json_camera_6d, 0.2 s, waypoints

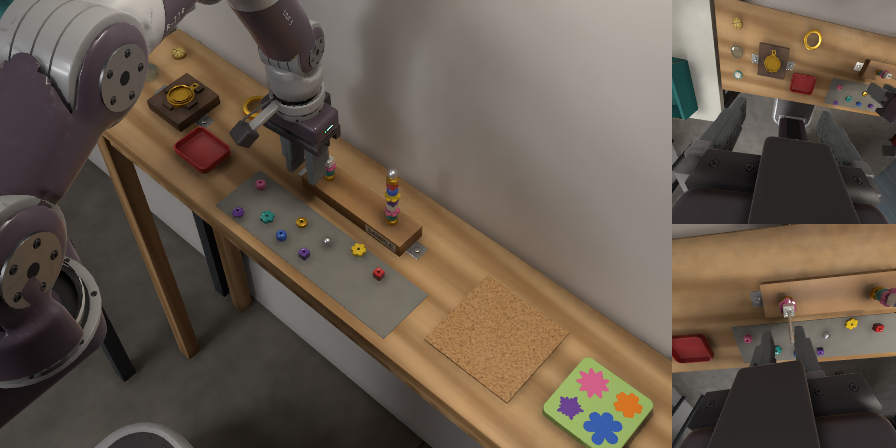R -42 -80 1185, 5 59 80, 78 48 -40, 28. L -238 -316 1145, 4 60 80, 72 53 -44, 94. Base. Camera 976, -5 -60 -80
{"right": {"position": [-0.042, -0.080, 1.185], "rotation": [0.621, -0.647, 0.442, 0.782, 0.477, -0.400], "gripper": 0.028}, "left": {"position": [-0.238, -0.316, 1.145], "rotation": [0.689, -0.598, 0.410, 0.723, 0.534, -0.438], "gripper": 0.094}, "base": [0.000, 0.000, 0.000]}

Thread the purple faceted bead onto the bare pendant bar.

{"right": {"position": [-0.086, -0.068, 1.180], "rotation": [0.542, -0.690, 0.481, 0.839, 0.411, -0.356], "gripper": 0.028}, "left": {"position": [-0.238, -0.316, 1.145], "rotation": [0.689, -0.598, 0.409, 0.723, 0.535, -0.437], "gripper": 0.094}, "base": [0.000, 0.000, 0.000]}
